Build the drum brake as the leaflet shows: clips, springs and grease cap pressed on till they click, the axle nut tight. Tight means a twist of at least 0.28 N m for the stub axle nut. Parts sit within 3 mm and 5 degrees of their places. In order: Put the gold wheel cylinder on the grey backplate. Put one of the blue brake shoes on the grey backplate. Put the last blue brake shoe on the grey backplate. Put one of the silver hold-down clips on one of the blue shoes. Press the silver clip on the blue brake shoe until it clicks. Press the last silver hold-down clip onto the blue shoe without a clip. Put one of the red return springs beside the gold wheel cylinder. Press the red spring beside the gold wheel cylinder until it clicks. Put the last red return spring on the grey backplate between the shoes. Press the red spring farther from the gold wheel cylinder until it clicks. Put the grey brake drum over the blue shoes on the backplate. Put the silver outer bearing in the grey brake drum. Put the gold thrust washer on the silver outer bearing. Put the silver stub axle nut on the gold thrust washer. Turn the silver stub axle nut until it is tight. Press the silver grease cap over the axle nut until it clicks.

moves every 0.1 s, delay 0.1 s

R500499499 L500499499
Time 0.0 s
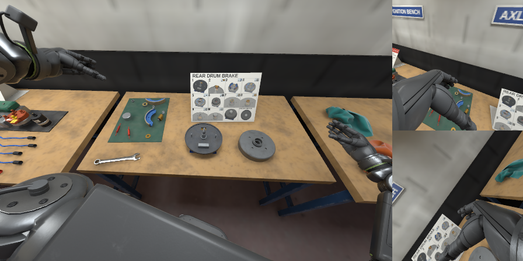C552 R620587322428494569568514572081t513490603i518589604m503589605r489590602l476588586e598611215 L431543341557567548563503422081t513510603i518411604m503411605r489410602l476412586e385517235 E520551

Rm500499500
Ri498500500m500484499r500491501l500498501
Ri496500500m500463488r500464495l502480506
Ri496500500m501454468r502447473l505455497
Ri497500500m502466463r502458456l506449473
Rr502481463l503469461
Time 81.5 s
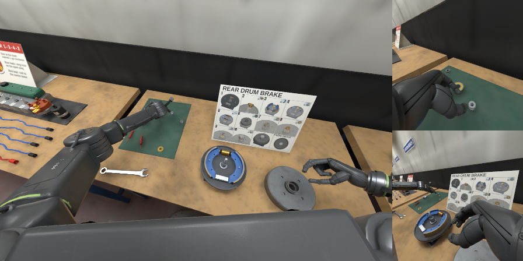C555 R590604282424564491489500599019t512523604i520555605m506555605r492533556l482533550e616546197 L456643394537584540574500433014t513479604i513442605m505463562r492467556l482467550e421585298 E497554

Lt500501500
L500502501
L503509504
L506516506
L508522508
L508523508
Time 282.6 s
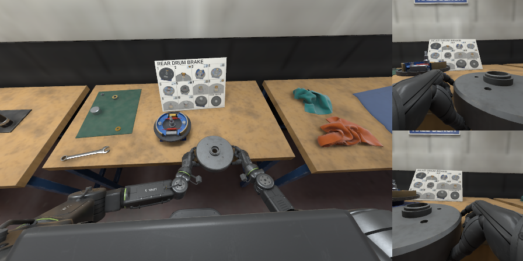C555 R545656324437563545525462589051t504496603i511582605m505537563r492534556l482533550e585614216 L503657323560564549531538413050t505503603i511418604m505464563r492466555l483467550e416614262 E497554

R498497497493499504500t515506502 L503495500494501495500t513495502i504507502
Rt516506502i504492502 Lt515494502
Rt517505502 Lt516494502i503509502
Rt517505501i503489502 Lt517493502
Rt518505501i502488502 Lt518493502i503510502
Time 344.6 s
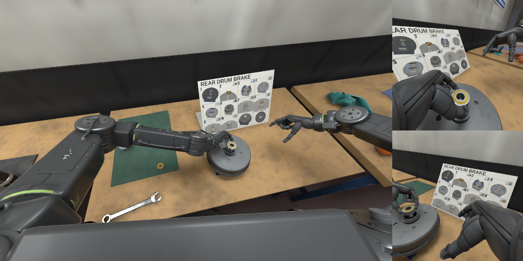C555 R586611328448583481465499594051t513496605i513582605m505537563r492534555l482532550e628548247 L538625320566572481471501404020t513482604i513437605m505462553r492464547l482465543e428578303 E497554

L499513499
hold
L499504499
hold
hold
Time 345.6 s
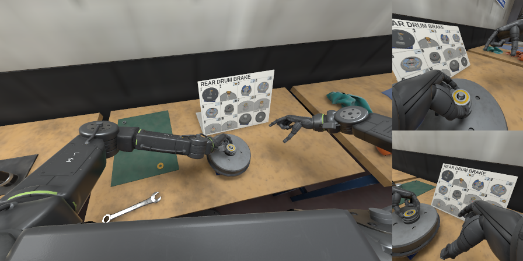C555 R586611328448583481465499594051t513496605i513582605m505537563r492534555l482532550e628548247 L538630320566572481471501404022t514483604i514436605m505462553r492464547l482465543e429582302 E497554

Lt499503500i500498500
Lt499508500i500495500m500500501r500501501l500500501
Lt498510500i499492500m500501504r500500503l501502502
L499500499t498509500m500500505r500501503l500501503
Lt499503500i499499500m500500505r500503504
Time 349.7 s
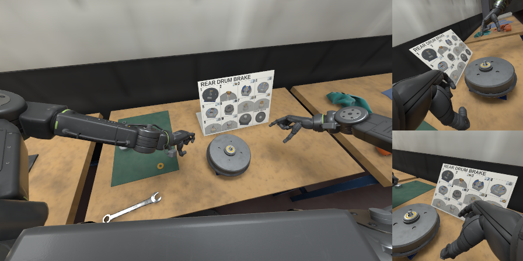C555 R586612328448583481465499594051t513496605i513582605m505537563r492534555l482532550e628548247 L490619314530594487445507417025t513487591i513436590m505464562r492466555l482467549e397549294 E497554

L440505490510514519500r500500501e468490464
L451511492508512516500e472502468
L462518493505508511500e479512474
L471522495503505508500e483520479
L477526496502503505500e488523482
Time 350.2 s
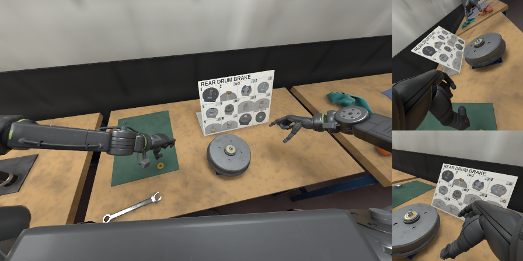C555 R586611329448583481465499594051t513496605i513582605m505537563r492534555l482532550e628548248 L468623312507600496431503427026t513488590i513435591m505464563r492466556l482468551e385545280 E497554

L481528496e490525484
L483530497502502503500e493525487
L484530497
L484530497502502503500
L485530497
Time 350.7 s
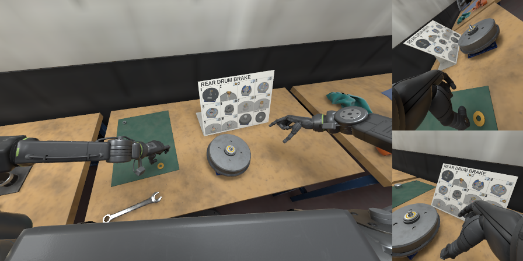C555 R586612328448583481465499594051t513496605i513582605m505537563r492534555l482532550e628549248 L461635311503600499429501430026t513488590i513435591m505464563r492466556l482468551e381555274 E497554

L486528497501501502500
L488524497501501502500
L492516498
hold
L498503499
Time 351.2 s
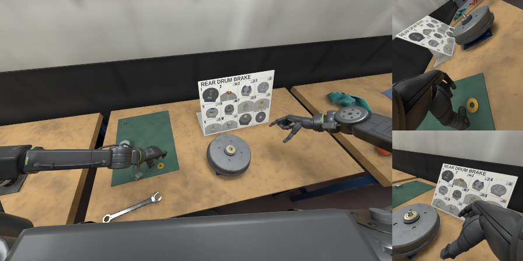C555 R586612328448583481465499594051t513496605i513582605m505537563r492534555l482532550e628549248 L456644310500600500428500431026t513488590i513435591m505464563r492466556l482468551e380560272 E497554

hold
hold
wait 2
L499508498
L499516498
L499524498
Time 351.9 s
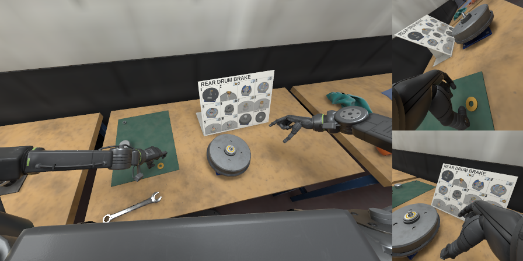C555 R586612329448583481465499594051t513496605i513582605m505537563r492534555l482532550e628549248 L456646310500600500428500431026t513488590i513435591m505464563r492466556l482468551e380561272 E497554

L499527497
L499525498
L499521498
L499517498
L499514499
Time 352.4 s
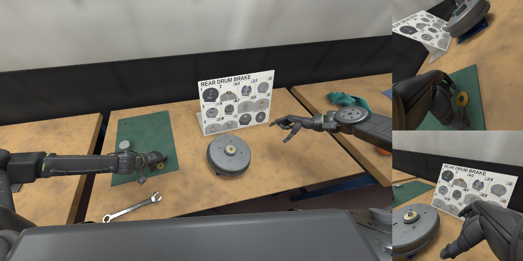C555 R586612328448583481465499594051t513496605i513582605m505537563r492534555l482532550e628549248 L456656310500600500428500431026t513488590i513435591m505464563r492466556l482468551e382567272 E497554

L499509499
hold
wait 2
Lt500498500i500502500
Lt500496500i500505500
Lt501496500
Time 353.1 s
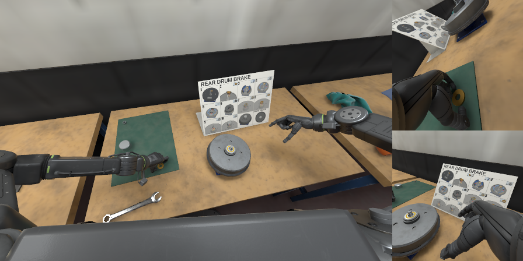C555 R586612329448583481465499594051t513496605i513582605m505537563r492534555l482532550e628549248 L456659310500600500428500431026t513487590i513435591m505464563r492466556l482468551e383570272 E497554

Lt501497500
Lt501498500i501504501
Lt500498500i500504501
Lt500498500i500504500
L499501498t500497500i500505500
Lt501496500i501505500
Lt500499500i500500501
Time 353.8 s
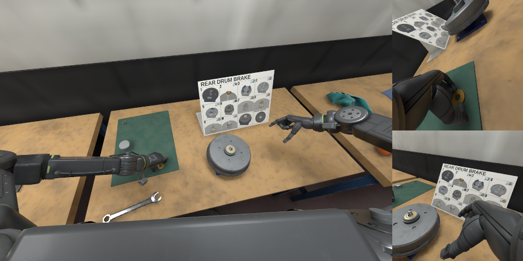C555 R586612328448583481465499594051t513496605i513582605m505537563r492534555l482532550e628549248 L456659310500600500428500431015t514481590i514442591m505464563r492466556l482468551e383570272 E497554

Lt500499499i500502499m500500499r500500499l501500499
Lt500497499i500504499m500500497r500500497l501500498
hold
Li501505499m500500497l501500498
Lm500500497r500500498l500500498
Lr500500498l500500498
Lt500497499m500500497r500500498l500500498
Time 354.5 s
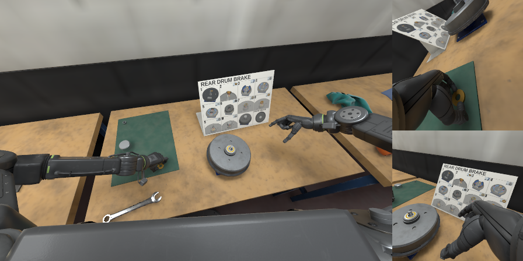C555 R586612329448583481465499594051t513496605i513582605m505537563r492534555l482532550e628549248 L456659310500600500428500431015t514480590i514442591m505463559r492466553l483467548e383570272 E497554

L499498499
L499492499m500500498r500499498l500499498
L500487499
L500483499e497486502
L500482499m500499499r500499499l500499499
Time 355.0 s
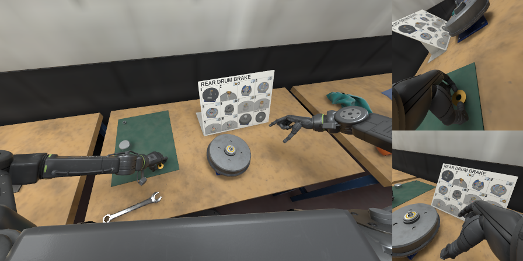C555 R586612328448583481465499594051t513496605i513582605m505537563r492534555l482532550e628549247 L456656310500600500428500431014t514480591i515442592m505463555r492466549l482467545e382569272 E497554

L501481499
L502480499
L505478500500501500500
L511471501
L520460502500502500500
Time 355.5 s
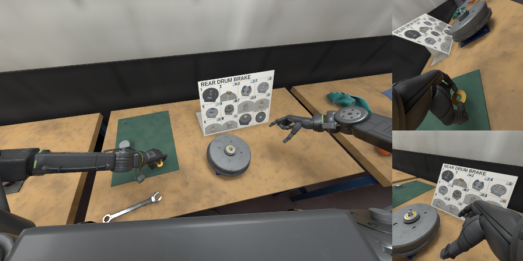C555 R586612328448583481465499594051t513496605i513582605m505537563r492534555l482532550e628549248 L457648310500600500427500431015t514480591i515442592m505462554r492465549l482466544e381563272 E497554

L529450503500503500500
L536441503500504500500e512471524
L541438504500504500500e517466530
L545439504500504500500
L552449505500506500500
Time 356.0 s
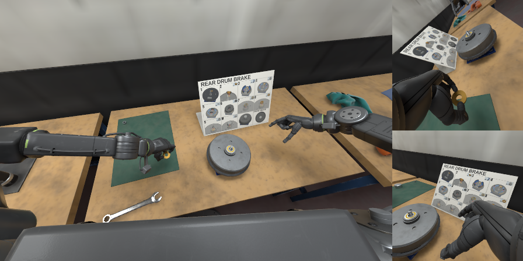C555 R586612328448583481465499594051t513496605i513582605m505537563r492534555l482532550e628549248 L470627312500600501425500434015t514480591i515442592m505462554r492465549l482466544e384554279 E497554

L562465506500510500500
L570480507500513500500e557486551
L575490508500514499500e565490549
L577495508500515499500e571492544
L578497508500515499500
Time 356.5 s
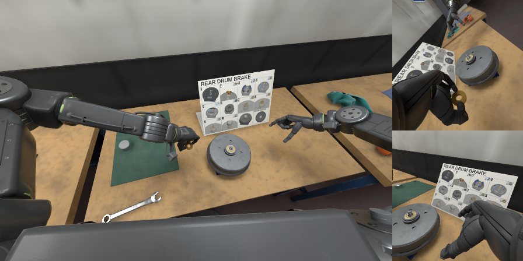C555 R586611328448583481465500594051t513496605i513582605m505537563r492534555l482532550e628548247 L496615315499600500416499446015t514480591i515442592m505462554r492465549l482466544e403544298 E497554

L574500507500514499500
L569502506500513499500
L559506506501511498500
L548510505501508498500e549507510
L538514504501505498500e539511506
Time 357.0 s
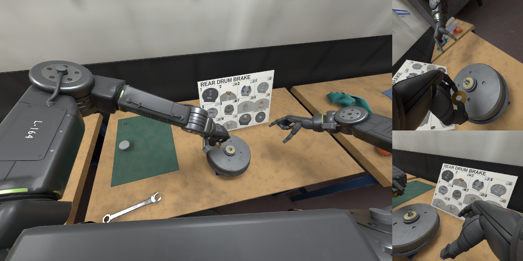C555 R586612328448583481465500594051t513496605i513582605m505537563r492534555l482532550e628549247 L524617318499600499407499463015t514480591i515442592m505462554r492465549l482466544e431544310 E497554

L532517504501504499500
L527520503
L524519503501502499500
L518515502501502499500
L511509501
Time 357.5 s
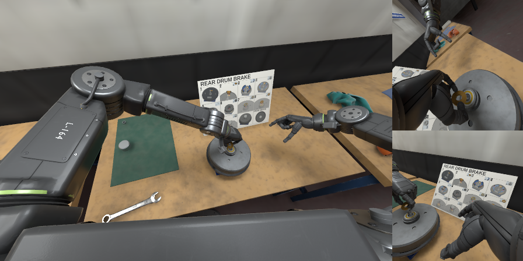C555 R586611328448583481465499594051t513496605i513582605m505537563r492534555l482532550e628548247 L537623319500600500405500467015t514480591i515442592m505462554r492465549l482466544e445548311 E497554

hold
L500501499
hold
hold
hold
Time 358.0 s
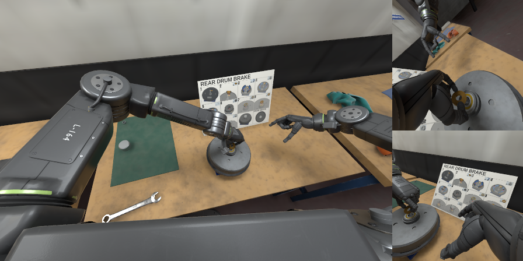C555 R586611328448583481465499594051t513496605i513582605m505537563r492534555l482532550e628548247 L539625319500600500405500468015t514480591i515442592m505462554r492465549l482466544e448551311 E497554

hold
L499500499494500497500
L498500500488500495500
L498500501483500492500
L498500502482500491500
L499499502482500491500
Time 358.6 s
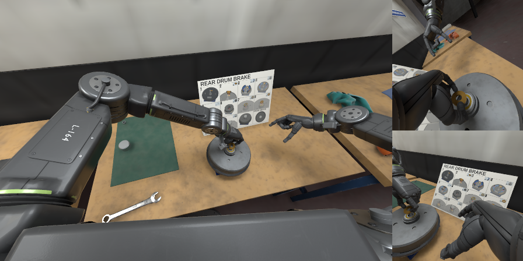C555 R586611328448583481465499594051t513496605i513582605m505537563r492534555l482532550e628548247 L539625319506599487405501468015t514480591i515443592m505462554r492465549l482466544e446551311 E497554

L498500502482500490500
L498501501482500490500
L498503500483500491500
L498504500488500494500
L499507499
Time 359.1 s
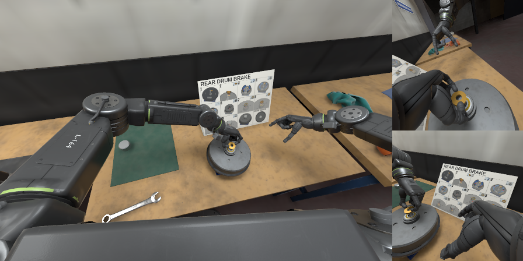C555 R586611328448583481465499594051t513496605i513582605m505537563r492534555l482532550e628548247 L539625320517591463406505468015t514480591i515443592m505462554r492465549l482466544e441564310 E497554

L499508499
L499510499
L499510499e504506498
L499511499e504505498
hold
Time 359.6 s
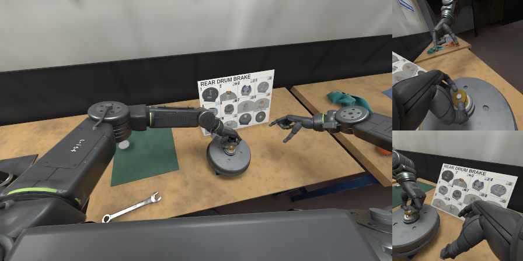C555 R586611328448583481465499594051t513496605i513582605m505537563r492534555l482532550e628548247 L539629320519590460406505467015t514480591i515442592m505462554r492465549l482466544e441570309 E497554

L499504499
hold
hold
hold
L499500499t500498499i500502499
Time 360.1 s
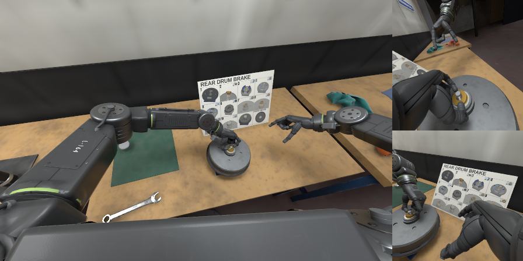C555 R586612328448583481465499594051t513496605i513582605m505537563r492534555l482532550e628548247 L539631320519590460406505467015t514480591i515442592m505462554r492465549l482466544e441571308 E497554

L499501499t501500500i500501500
Lt500501500i500499500
L499501499t499502500i500498500
Lt499503500i500497500
Lt499507500i499493500m500501503r500501502l500500501
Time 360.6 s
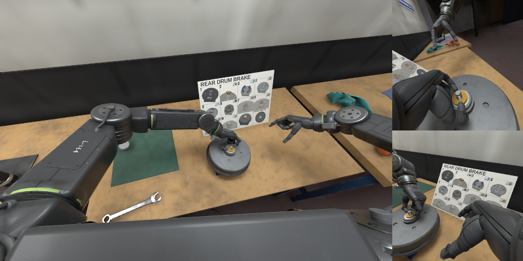C555 R586612328448583481465499594051t513496605i513582605m505537563r492534555l482532550e628548247 L539632320519590460406505467017t514481591i514441592m505462554r492465549l482466544e441571308 E497554

Lt499507501m500500505r500501504
Lt499505500m500500505r500501503l500501504
Lt499503500m500500505
Lr500500502l500500503
Ll500500501
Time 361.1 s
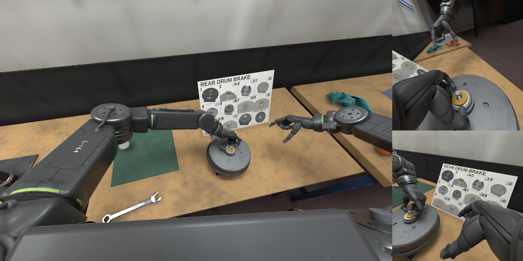C555 R586612328448583481465499594051t513496605i513582605m505537563r492534555l482532550e628548247 L539632320519590460406505467027t513488591i513435592m505463561r492466552l482467548e441571308 E497554

Lt500499500l500500501
L499494498r500500502l501501502
L499483498
L499475499
L500471499
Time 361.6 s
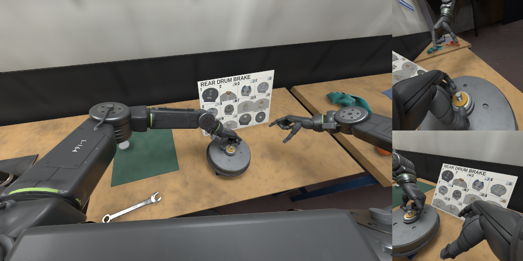C555 R586612328448583481465499594051t513496605i513582605m505537563r492534555l482532550e628548247 L539629319519590460406505467026t513487591i513435592m505463562r492466555l482467550e441570308 E497554

L500475499499500500500
hold
hold
hold
hold
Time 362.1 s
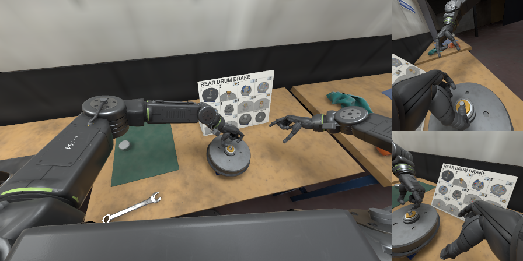C555 R586612328448583481465499594051t513496605i513582605m505537563r492534555l482532550e628548247 L539622320519590460406505467026t513487591i513435592m505463562r492466555l483467550e440566309 E497554

hold
Lt500500501i499499501
Lt501503506i499494507
Lt503511512i499485512
Lt502519511i500482510
Lt499519506
Lt499511501i501493500
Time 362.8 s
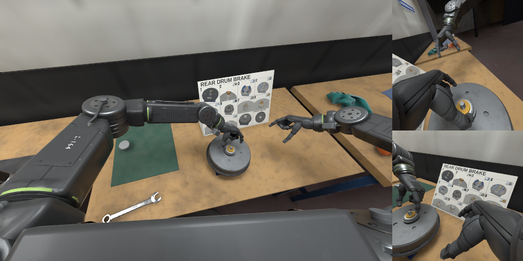C555 R586612328448583481465499594051t513496605i513582605m505537563r492534555l482532550e628548247 L539622320519590460406505467050t515502603i512416604m505463562r492466555l483467550e440566309 E497554

Lt498504500
Lt499502500
Li500499500
Li500499500
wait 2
L488498502500497500500t500495501i500509501
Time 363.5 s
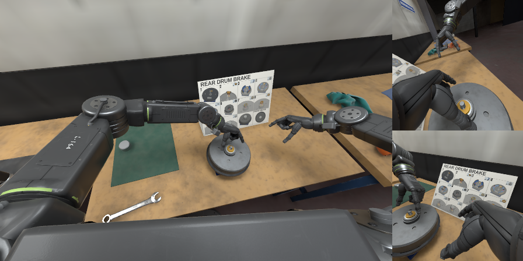C555 R586612328448583481465499594051t513496605i513582605m505537563r492534555l482532550e628548247 L539622320519590460406505467061t513510603i513411604m505463562r492466555l483467550e440566309 E497554

L476497506500494500500t500489501i500515501e478492499
L458496512500490500500t500485501i500515501e464488497
L445495517500487500500t500487500i500513500e451486492
L435494520500485500500t500488500i500513500e444486487
L430494522500484500500t500487500i500507500e442488482
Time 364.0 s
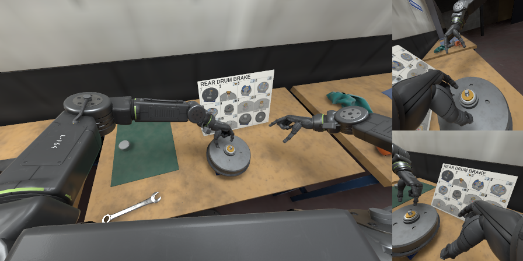C555 R586612328448583481465499594051t513496605i513582605m505537563r492534555l482532550e628548247 L529621323522590462409505459037t513496605i513429605m505463562r492466555l483467550e429562308 E497554

L428494522499483500500t500495500i500505500e443488478
L427495522499481500500t500498500i500503500e446489475
L426497522499476501500t500498500e448483472
L426498522499470501500t499500500i500501500e454477472
L426499522499466501500t500494499i500505499m500500499r500500499l500500499e457473470
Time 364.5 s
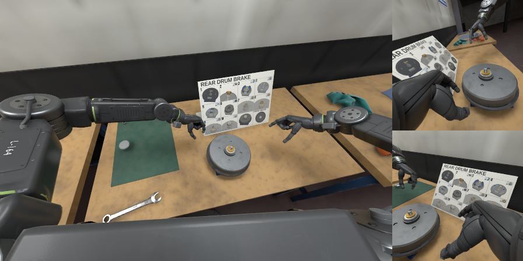C555 R586612328448583481465499594051t513496605i513582605m505537563r492534555l482532550e628548247 L501619333532589469423505436023t513486605i513438605m505463562r492466555l483467550e406556300 E497554

L426498522499464500500t500498500i499500500m500500501r499500500l499500500
L427498521499464500500t500496500i500502500m500500501l500500499
L427499521499464500500t500500501i500498500l500500501
L427499522499464501500i500499500
L427500522499463501500t500501500
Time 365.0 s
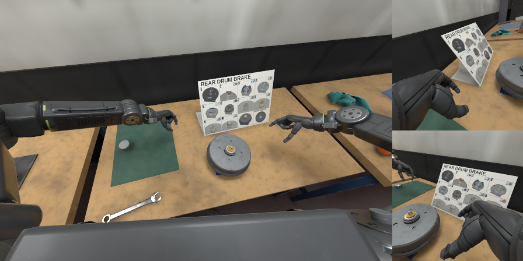C555 R586611328448583481465499594051t513496605i513582605m505537563r492534555l482532550e628548247 L471618344543589486462503407018t513482605i513440605m505463563r491466555l482467550e389550286 E497554

L427500523499463501500
L427500523499463501500e484508474
L426500523500463501500l500500499e488505479
L427500522500463501500
L427500522500463501500
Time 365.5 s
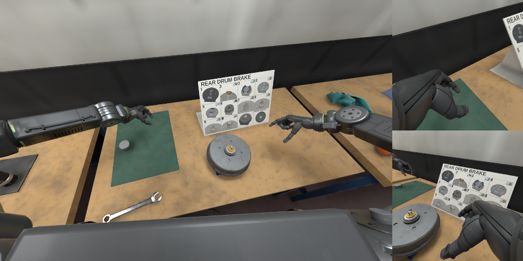C555 R586611328448583481465499594051t513496605i513582605m505537563r492534555l482532550e628549247 L443619354545589506512501401019t513483605i513439605m505463563r491466555l482467550e380554273 E497554

L429500522499463501500
L435503521499466501500
L444507518499470501500
L454511515500478502500e504504507
L463515511500485502500
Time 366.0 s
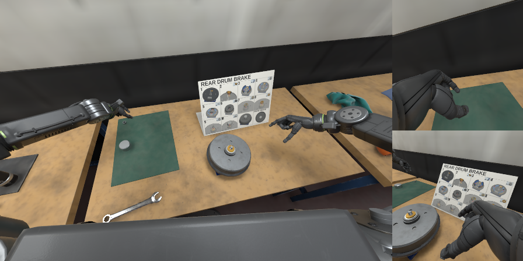C555 R586611328448583481465499594051t513496605i513582605m505537563r492534555l482532550e628549247 L415620364537590525557500418019t513483605i513439605m505463563r491466555l482467550e379556270 E497554

L470518510500490501500
L473521508500492501500
L475523507500492501500
L476524507500493501500
L476523507500493500500
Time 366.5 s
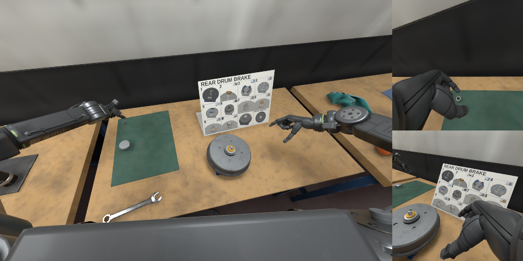C555 R586611328448583481465499594051t513496605i513582605m505537563r492534555l482532550e628548247 L402627368531590530570500428019t513483605i513439605m505463563r491466555l482467550e380559272 E497554

L476524507500493500500
L477524507500493500500
L477523507500493501500
L479522506500494501500
L481519505500495501500
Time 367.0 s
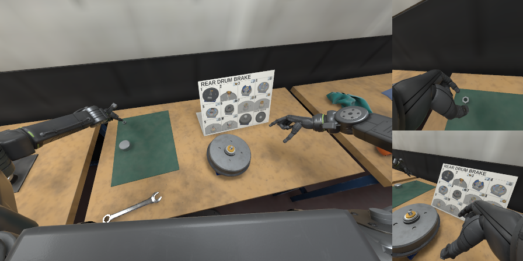C555 R586611328448583481465499594051t513496605i513582605m505537563r492534555l482532550e628548247 L392637372528590533576500435019t513483605i513439605m505463563r491466555l482467550e384564276 E497554

L487513503
hold
hold
hold
hold
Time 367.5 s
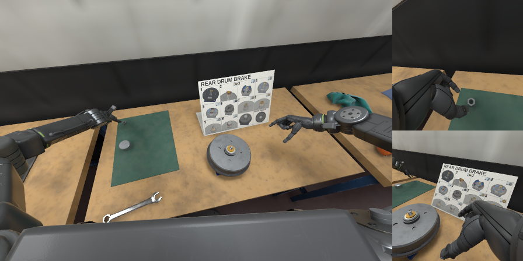C555 R586611328448583481465499594051t513496605i513582605m505537563r492534555l482532550e628548247 L387643373526591534579500439019t513483605i513439605m505463563r491466555l482467550e386567278 E497554

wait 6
L500506504500498499500
L501513509500496499500e514507515
L502520511
L504524511
L504522508
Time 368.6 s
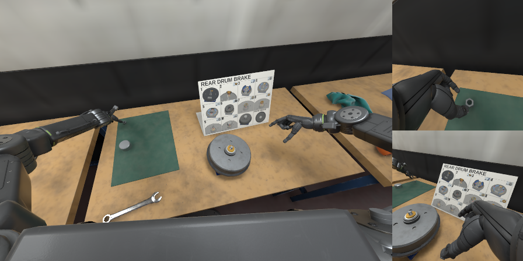C555 R586611328448583481465499594051t513496605i513582605m505537563r492534555l482532550e628548247 L387646376526590534581499441019t513483605i513439605m505463563r491466555l482467550e389569282 E497554

L504519505
L504515504
L503513503
L502509502
hold
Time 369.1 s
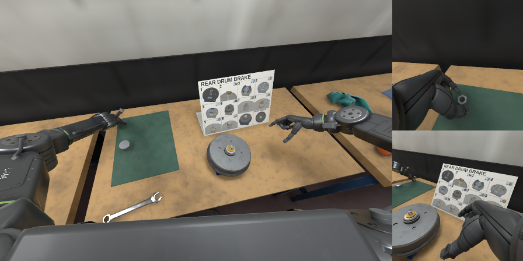C555 R586611328448583481465499594051t513496605i513582605m505537563r492534555l482532550e628548247 L389654379526590534581499441019t513483605i513439605m505463563r491466555l482467550e395575286 E497554

hold
hold
hold
Lt500497500i500502500
Lt500495500i500504500
hold
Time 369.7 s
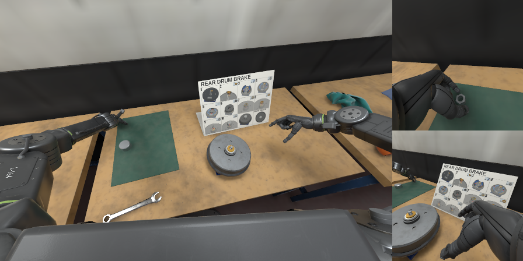C555 R586611328448583481465499594051t513496605i513582605m505537563r492534555l482532550e628548247 L389655379526590534581499441018t513482605i513440605m505463563r491466555l482467550e396575287 E497554

Lt500494500i500504500
Lt500494499i500504500
Lt500494499i500504500
Lt500494499i500504500
Li500504500
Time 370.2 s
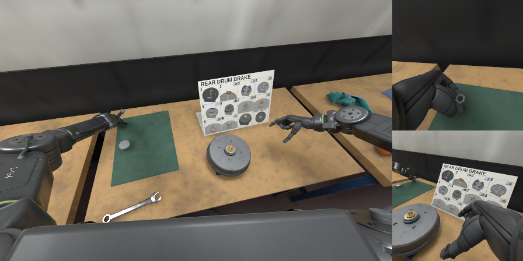C555 R586611328448583481465499594051t513496605i513582605m505537563r492534555l482532550e628549248 L389655379526590534581499441011t513478605i513446605m505463563r491466555l482467550e396575287 E497554

L499500499t499496500i500504500
Lt499498499i500503499
Lt500491497i501509497m500500498r500500499l501500499
Lt501484495i503515494m500500497r500500497l501500498
hold
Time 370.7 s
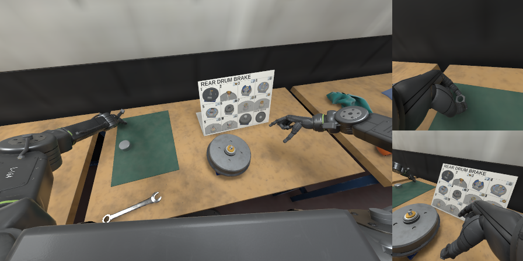C555 R586611328448583481465499594051t513496605i513582605m505537563r492534555l482532550e628548247 L389655379525590534581500441008t513476604i513448605m505463562r491466555l482467549e396575286 E497554

Lt500490497i501508497m500500497r500500498l501500498
Lt500493498i500505498r500500498l501500498
L499499498m500500497r500500498
Lr500500498l500500498
Lm500500497r500500498l500500498
